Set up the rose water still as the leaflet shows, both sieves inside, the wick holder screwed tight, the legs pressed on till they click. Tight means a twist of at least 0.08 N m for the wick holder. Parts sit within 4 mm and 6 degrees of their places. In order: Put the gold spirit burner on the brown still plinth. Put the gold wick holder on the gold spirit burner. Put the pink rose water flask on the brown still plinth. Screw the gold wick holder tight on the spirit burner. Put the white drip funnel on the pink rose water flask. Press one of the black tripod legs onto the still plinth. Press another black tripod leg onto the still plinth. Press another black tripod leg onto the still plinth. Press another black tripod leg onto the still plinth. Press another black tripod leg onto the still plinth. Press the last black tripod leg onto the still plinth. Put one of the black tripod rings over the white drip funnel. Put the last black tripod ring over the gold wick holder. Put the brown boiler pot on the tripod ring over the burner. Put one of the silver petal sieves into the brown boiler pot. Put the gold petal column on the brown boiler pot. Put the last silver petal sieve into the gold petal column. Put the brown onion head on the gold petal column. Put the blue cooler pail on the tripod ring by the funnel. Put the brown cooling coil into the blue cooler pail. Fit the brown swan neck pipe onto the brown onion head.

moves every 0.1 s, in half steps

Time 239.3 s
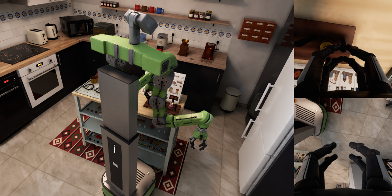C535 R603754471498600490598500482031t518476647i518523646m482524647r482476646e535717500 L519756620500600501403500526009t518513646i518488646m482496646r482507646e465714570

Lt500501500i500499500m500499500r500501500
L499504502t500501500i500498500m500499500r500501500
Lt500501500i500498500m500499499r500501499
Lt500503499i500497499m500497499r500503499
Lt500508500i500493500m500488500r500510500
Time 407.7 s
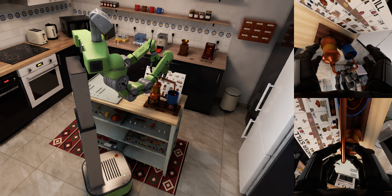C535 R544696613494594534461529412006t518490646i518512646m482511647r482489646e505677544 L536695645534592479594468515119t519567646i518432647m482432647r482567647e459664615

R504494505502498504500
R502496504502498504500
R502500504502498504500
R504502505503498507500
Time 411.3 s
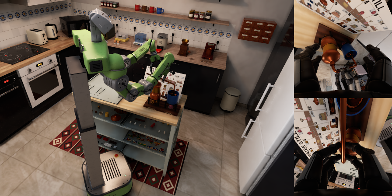C535 R544699613491593536462530413006t518490646i518512646m482511647r482489646e506679543 L536695645534592479594468515119t519567646i518432647m482432647r482567647e459664615

R501510505
R502508504
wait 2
Rt500510496i500487495m500485494r500513495
Rt500501500i500499500m500498500r500501500
Rt500499500i500501500m500501500r500499500
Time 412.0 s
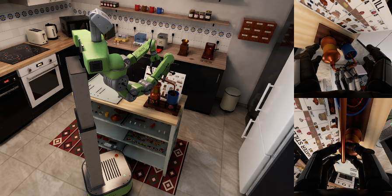C535 R544700613491593536462530413008t518489647i518513646m482512648r482488647e505680542 L536695645534592479594468515119t519567646i518432647m482432647r482567647e459664615

Rt500499500i500501500m500501500r500499500
Rt500498499i500502499m500502499r500499499
Rt500498499i500502499m500502499r500498499
Rt500491500i500509500m500510499r500492500
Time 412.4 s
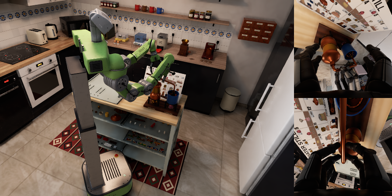C535 R544700613491593536462530413013t518486646i518515645m482514647r482486646e505680542 L536695645534592479594468515119t519567646i518432647m482432647r482567647e459664615

Rt500492500i500508501m500508500r500492500
Ri500505501r500494500
Rm500502500r500498500
R502494501t500496500i500504500m500504500r500496500
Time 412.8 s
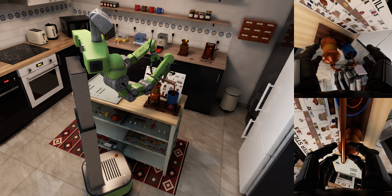C535 R544700613491593536462530413027t518479646i518521646m482521647r482479646e505680542 L536695645534592479594468515119t519567646i518432647m482432647r482567647e459664615

R504474493m500504500
R506450490
R507428488
R506414490
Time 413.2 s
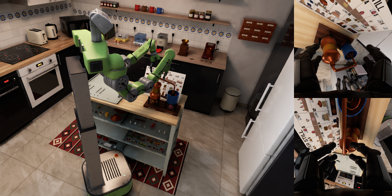C535 R545690610491593536462530413034t518475646i518525646m482525647r482476646e507674542 L536695645534592479594468515119t519567646i518432647m482432647r482567647e459664615

R506406494
R505406496
R505410496
R505424496
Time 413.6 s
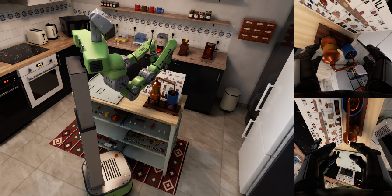C535 R545668608491593536462530413034t518475646i518525646m482525647r482475646e508657542 L536695645534592479594468515119t519567646i518432647m482432647r482567647e459664615

R505444499
R504464500
Re486452477
hold
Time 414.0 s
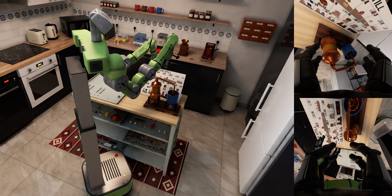C535 R545661607491593536462530413034t518475646i518525646m482525647r482475646e508648541 L536695645534592479594468515119t519567646i518432647m482432647r482567647e459664615

R503504507
hold
hold
hold
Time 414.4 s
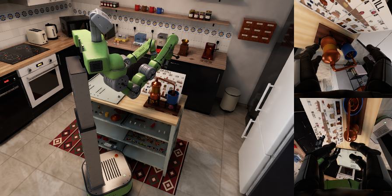C535 R545661607491593536462530413034t518475646i518525646m482525647r482475646e508648541 L536695645534592479594468515119t519567646i518432647m482432647r482567647e459664615

hold
hold
hold
hold
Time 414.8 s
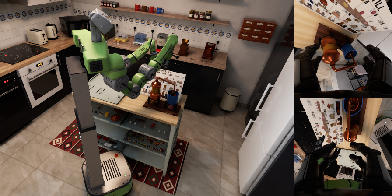C535 R545661607491593536462530413034t518475646i518525646m482525647r482475646e508648541 L536695645534592479594468515119t519567646i518432647m482432647r482567647e459664615

done
